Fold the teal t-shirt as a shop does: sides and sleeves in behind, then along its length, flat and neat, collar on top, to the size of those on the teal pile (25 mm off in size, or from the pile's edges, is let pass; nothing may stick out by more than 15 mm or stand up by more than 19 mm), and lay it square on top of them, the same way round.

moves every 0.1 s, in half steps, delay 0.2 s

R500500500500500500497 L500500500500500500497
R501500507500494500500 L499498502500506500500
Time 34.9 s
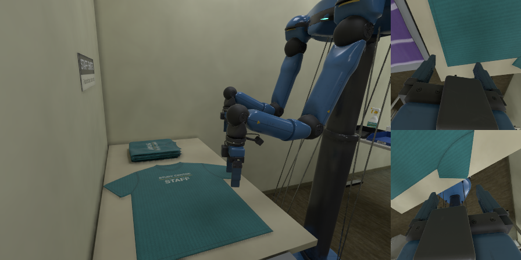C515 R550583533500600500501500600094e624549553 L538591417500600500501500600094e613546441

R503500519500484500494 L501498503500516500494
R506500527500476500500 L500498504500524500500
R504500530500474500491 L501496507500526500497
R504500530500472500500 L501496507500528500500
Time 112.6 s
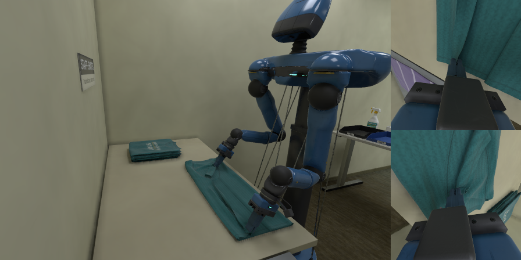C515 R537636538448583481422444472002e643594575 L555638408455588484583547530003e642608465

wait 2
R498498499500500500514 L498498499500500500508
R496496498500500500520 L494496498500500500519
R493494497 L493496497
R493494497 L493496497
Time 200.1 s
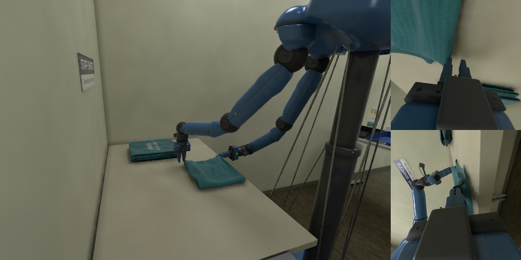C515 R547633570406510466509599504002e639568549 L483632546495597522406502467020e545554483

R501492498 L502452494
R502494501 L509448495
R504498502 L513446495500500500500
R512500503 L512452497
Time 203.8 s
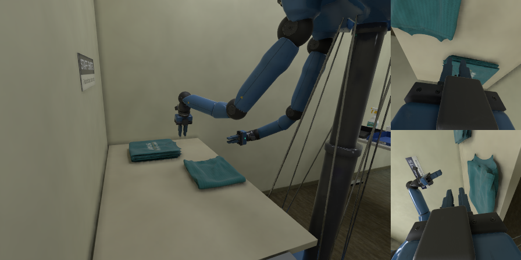C515 R559606574407510465509599504016e648550543 L484589541493597521406500465020e550537478

B499501557
B499501565
B499501569
B500500571
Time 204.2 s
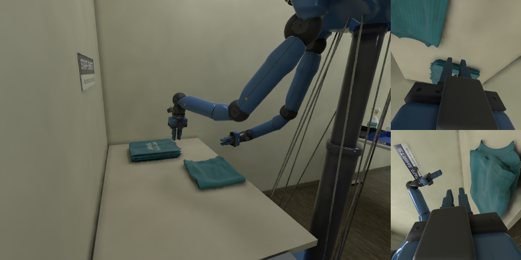C515 R545606561413510452509599505016e638550543 L476590519490598520412500452020e550537465

B500500569
B499500563
B499501555
B500500545
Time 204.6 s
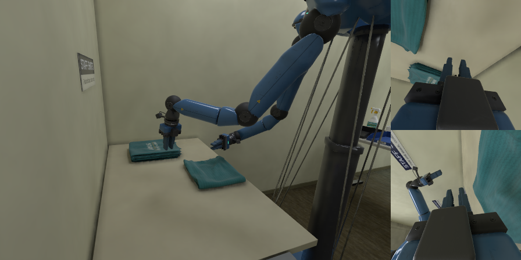C515 R529606539425510435507599507016e623550541 L470590482486597517424501435020e554537446

B500500532
B500500518
hold
hold
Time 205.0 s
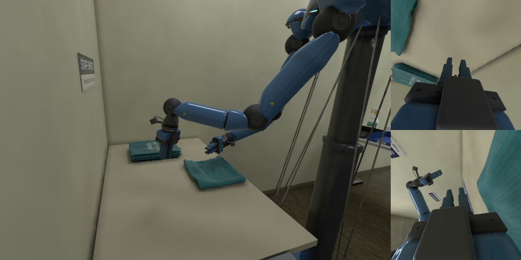C515 R521606522435510425506599508016e614550538 L471590458484597515434501425020e559537434

hold
hold
hold
hold
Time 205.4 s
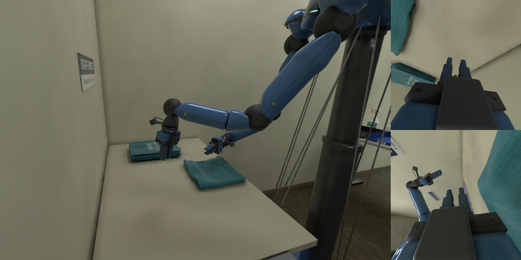C515 R520606521436510424506599508016e613550538 L471590457483597515435501424020e559537433

R509502495507496499504 L507504503499510502505
R517504490517492496503 L516508509497520501503
R523506488521490496500 L521512511497524503500
R523506486520490498505 L521512511497526503500
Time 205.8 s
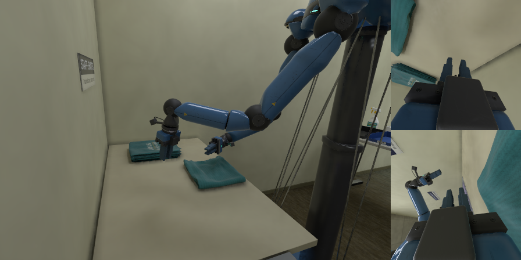C515 R521607521437512424507599510016e614550538 L471590457483597515433500426020e560537433

R525506487521490496500 L523514512497528503500
R525506487522490494504 L523514512498528504503
R525506487524488495500 L521516511498530504500
R526508485523488497500 L523516512497530503505
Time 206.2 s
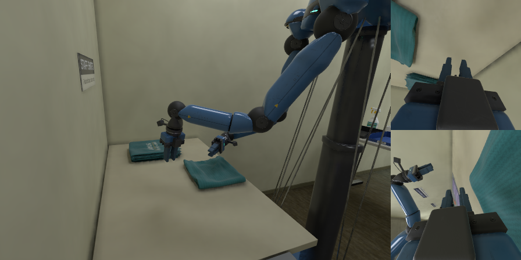C515 R526608518443527422508596527019e621551534 L476593460485598516419497441023e563539434

R527508483524488495500 L524516515497532503500
R528508486526486496504 L524514515497532503500
R530510487526486496500 L528516512497532503500
R529510484527488494500 L530520511496534505504
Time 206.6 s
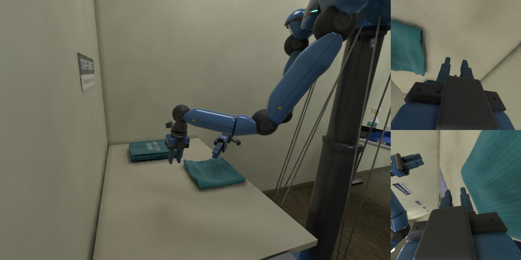C515 R532610515452543424508589545023e628552531 L481597462486598517408493462028e567541434

R529510484527488494500 L529522513496534505500
R530508487528486495505 L528522512497534503500
R530510487528486495500 L525520513497536503500
R530512487528486495500 L527520514497536503504
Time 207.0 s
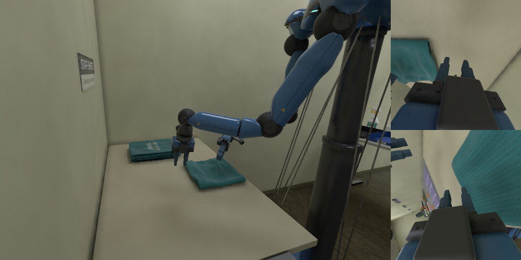C515 R538612511461560430506577563027e633551529 L488601465487598517401490487032e572543434

R529512489528486495500 L526520516496534505500
R531512489527486494504 L526520516496534505500
R532510488527486494500 L529522513497536503500
R530510487528486495500 L529522513497536503504
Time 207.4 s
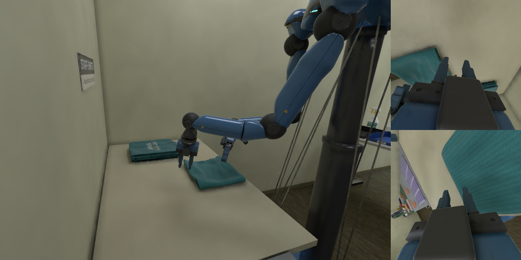C515 R545615509471576442501561579032e639551528 L493606469489598518402487515036e576545434

R530512487528486495500 L527524514496534505500
R529512489527486494505 L528522512496534505500
R529512489527486494500 L528522512497534503500
R529514489527486494500 L527522514497534503504
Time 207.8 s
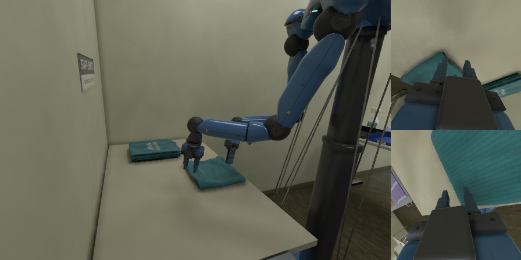C515 R552617506479588457494542590036e642551530 L499611472491598517410485541040e580546435

R526514490526486496500 L526524511497534503500
R526514490526488496504 L526524511497532503500
R526514490526488496500 L525522513497532503500
R526514490524488495500 L524522510497530503503
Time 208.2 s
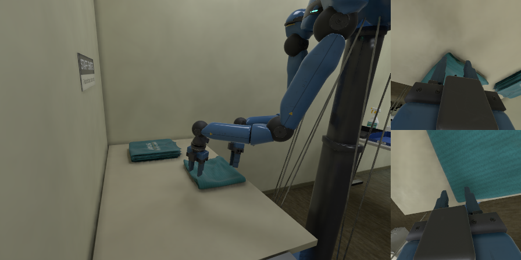C515 R558620503487596475485523596041e643551532 L505616474493598516425484564044e583547435

R526512491522488494500 L524524510497530503500
R525512493522488494503 L522524510497528503500
R523512492521490496500 L520522509497528503500
R521512492521490496500 L520520509497526503503
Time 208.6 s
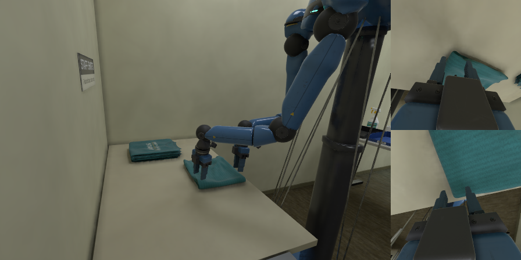C515 R564623501492599493477505597045e642551535 L511621477495599515443485581047e585548435

R520512494519490495500 L518518508498524504500
R518510495517492496500 L518514510498522504500
R512504497510496498500 L512508507499514502500
R503500497503498499505 L504502502
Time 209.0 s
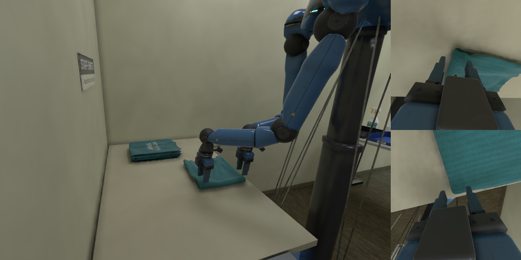C515 R568626500494599509469490595048e639551535 L515626479495599514461486591050e587548435

R500500500
hold
R500500500500500500497
hold
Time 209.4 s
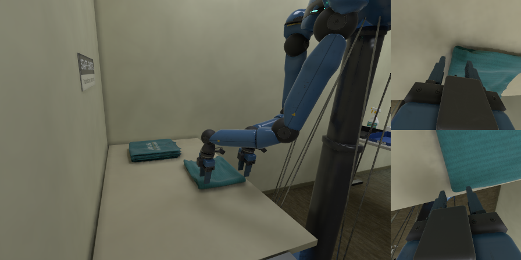C515 R570627499495599513467486593053e637551535 L517627480495599513467486593050e588548435

hold
R500504500 L500504500
R500508500 L499510502500500500504
R500512500 L498514504
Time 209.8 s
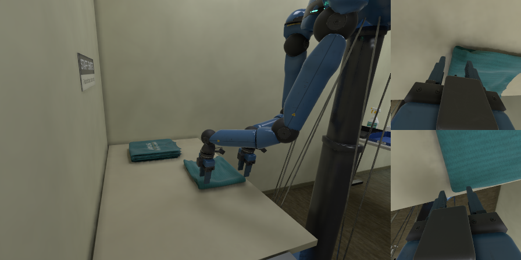C515 R570627499495599513467486593050e637551535 L517627480495599513467486593050e588548435

R500516500 L499516502
R498520499500500500504 L499516502
R498522499 L499518502
R499522497 L499522502
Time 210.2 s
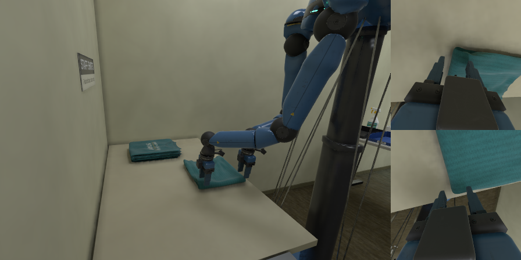C515 R570630499495599513467486593050e637551535 L516630480495599513467486593054e586548436

R501522498 L499524502
R500520500 L500522500
R499520502 L500520500500500500503
R500520500 L499518502500500500503
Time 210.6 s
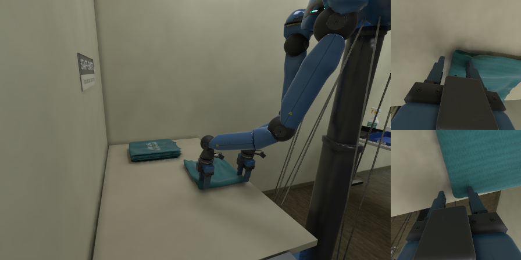C515 R570635499495599513467486593054e635551534 L516635480495599513467486593054e584547437

R500518500 L499516502500500500503
R500514500500500500503 L500514500500500500495
R500510500500500500503 L498510499
R500504500500500500503
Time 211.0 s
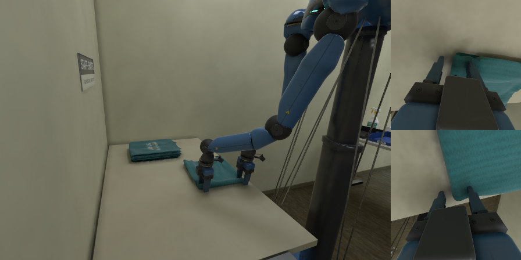C515 R569640499495599513467486593054e634551533 L516639481495599513467486593057e582547439

R500502500500500500503 L500502500498500499505
R500500500500500500503
R500500500500500500495
hold
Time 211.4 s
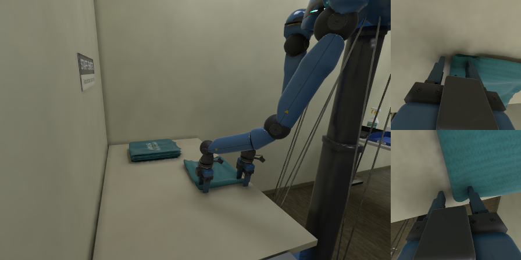C515 R570641499495599513467486593057e633551532 L516641481495599514467486593052e581546439

hold
R499500502498500499505
hold
R500502500500500500500
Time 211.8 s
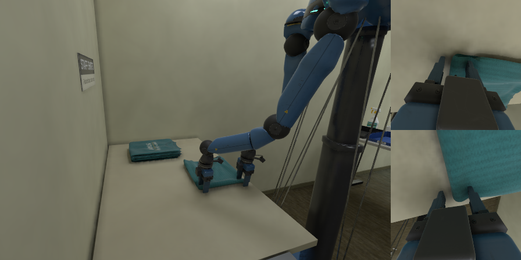C515 R570641499495599514467486593052e633551532 L516641481495599513467486593052e581546439

hold
hold
hold
R500500500500500500494 L501502498500500500495
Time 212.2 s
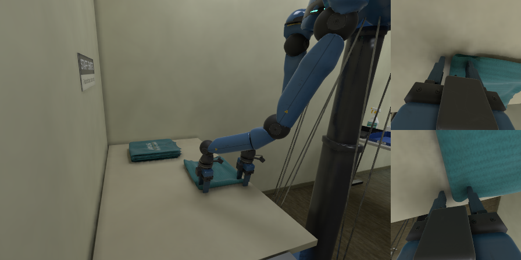C515 R570641499495599513467486593052e633551532 L516641481495599513467486593052e581546439

hold
hold
R500500500500500500504 L501502498498500499505
hold
hold
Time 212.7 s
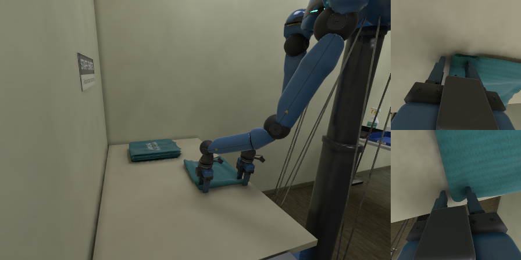C515 R570641499495599513467486593046e633551532 L516641481495599514467485593047e581546439

R500502500498500499495 L503504499497500501495
R498502504 L500504500
R498502506500500500495 L498504504500500500489
R498502506502500501500 L500504504502500501500
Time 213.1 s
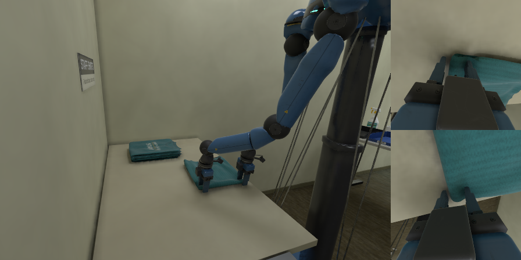C515 R570641499495599513467486593042e634551532 L516641481495599513467486593047e581546439

R498502504504500500494 L501504503502500501491
R498502506504500500500 L501504503502500501500
R498502506504500502495 L499504502504500502494
R498502506504500502500 L498504504504500502500
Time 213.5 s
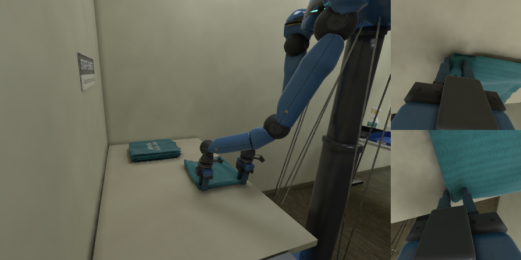C515 R569641500495599515467484593031e633551532 L515640482494599515467484593031e581546439

R499502506506500502494 L500506504504500500494
R499502506508500501500 L499504506506500501500
R498502506508500501494 L498504504507500503494
R497502507508500501500 L498504504509500504500
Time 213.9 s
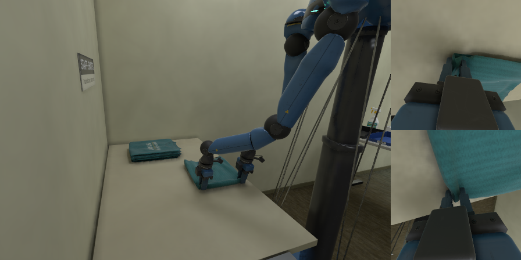C515 R569641502493598518467480592021e633551532 L515640483493598519467480592021e581546439

R497502507512500503494 L499504506509500504493
R497502507514500504500 L499504508511500505500
R499504508511500505496 L499506506511500505495
R498502506509500504500 L498506506509500504500
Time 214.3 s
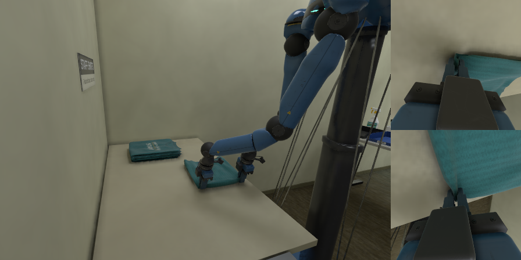C515 R568640503491596525468473591012e632551531 L514640484491596525468473591012e583547437

R499504506506500501495 L500506504506500501495
R499504508503500499495 L500506504502500501495
R499504506 L501506503
hold
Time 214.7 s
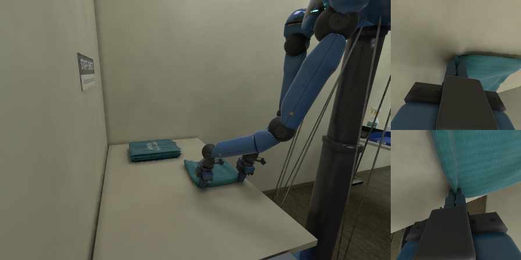C515 R568640503488594532468466589007e631551531 L514640485488594532468465588008e584547436

hold
hold
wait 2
R501500507 L501500503
R500492509 L500492504
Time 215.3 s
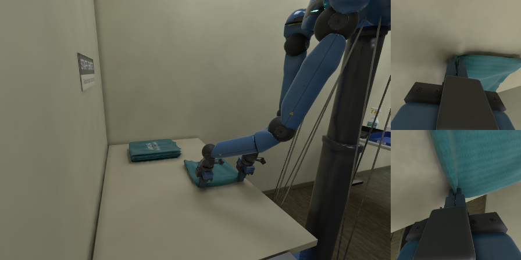C515 R568640504488594532468466589006e631552531 L514640486488594532469465588007e584548436

R498484510 L499484506
R498478510 L498476506
R498470510 L497470507
R497466512 L497466507
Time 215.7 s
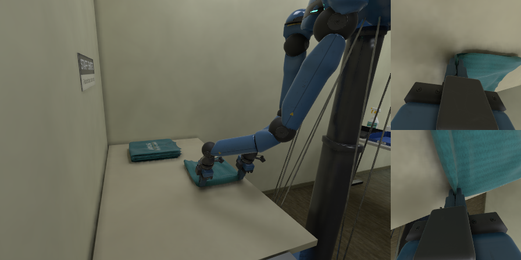C515 R567637505489594532468466589006e632552532 L514637486488594532469466589007e585548436

R497462512 L496462509
R495460511 L495460511
R495460511 L495458511
R496458514 L497458512
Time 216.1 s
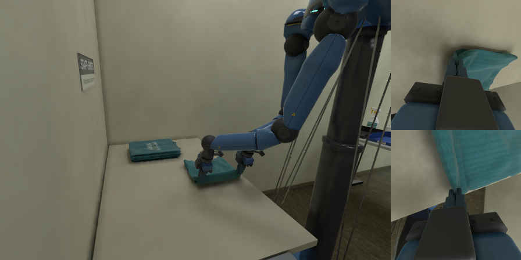C515 R567629508489594532468466589006e635551534 L513629488488594532468466589007e587548435

R496456514 L497456512
R496456514 L494456513
R496458514 L494456515
R494458515 L495456515
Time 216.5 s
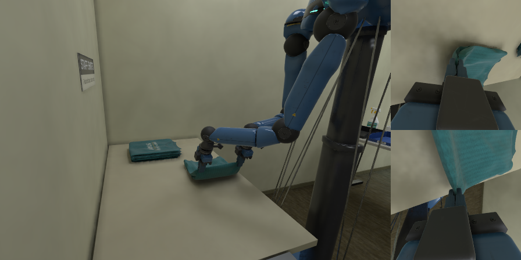C515 R566619511489594532468466589006e638551535 L512620491488594532468466589007e588549435

R495460515 L495458515
R498462514 L495460515
R496462514 L496462514
R496464514 L494466513
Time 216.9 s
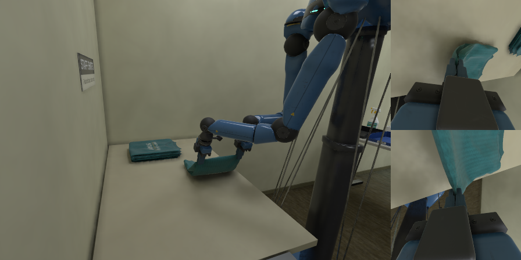C515 R565610514489594532468466589006e640551536 L511610494488594532468466589007e587548436

R497470512 L495470511
R498474510 L496472509
R497478507 L497478507
R498484506 L498484506
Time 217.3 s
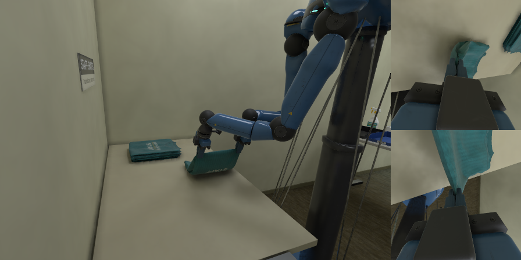C515 R564603517489594532468466589006e641551536 L510603497488594532469466589007e586548437

R499490502 L498490504
hold
hold
hold
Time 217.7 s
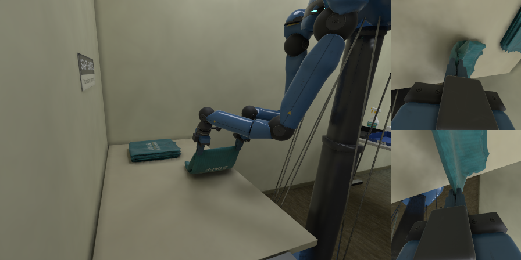C515 R563600518489594532468466589006e641551536 L509600498488594532468466589007e585547438

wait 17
R499490508502500501500 L496490509502500501500
R495482517504500502500 L494482519504500500500
R493476521506500502500 L492476523506500501500
R492474523506500502500 L490476524506500502500
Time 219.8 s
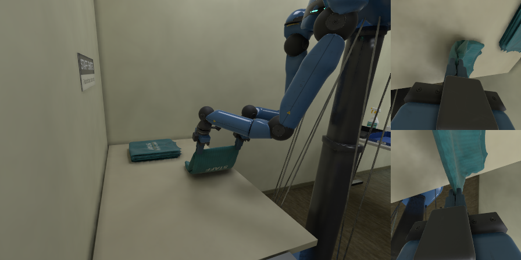C515 R563598519488594533468465588006e641551536 L509598499488594533469465588007e584547439

R491474525506500502500 L489474526506500502500
R491472526506500501500 L491470526506500502500
R489470526506500501500 L490468528506500502500
R486468527507500503500 L487468529506500502500
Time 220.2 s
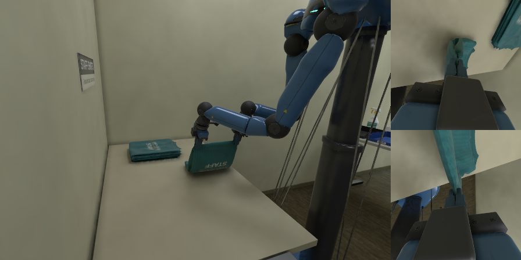C515 R561593524487592536469462587006e641551535 L507593505487592536469461587007e582546441

R486466531507500503500 L487466529507500503500
R488464532507500503500 L488464528508500501500
R490462533510500502500 L488462528508498501500
R487460534512498503500 L487460529509496504500
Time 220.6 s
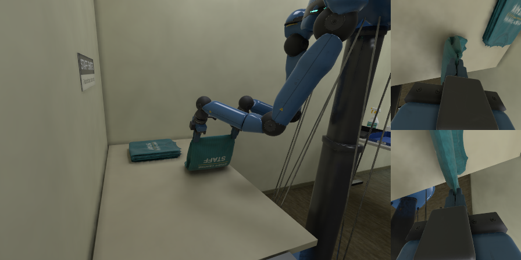C515 R558586531485591540469457585006e640551534 L504586512485590541470457585007e579544444

R487458536511496505500 L487460529511496505500
R485456535511496505500 L487456529513496506500
R483456534513496506500 L488454528513494506500
R483454534513494506500 L488454523513494506500
